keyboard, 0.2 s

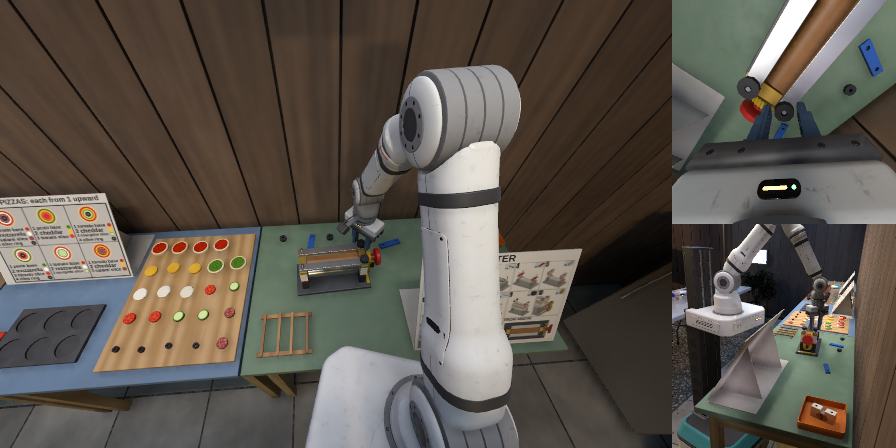R 80 659 483, 0 100 0, -75 0 66, 36. Base. Camera 810, 0 76 65, 100 0 0

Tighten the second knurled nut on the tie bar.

> q26
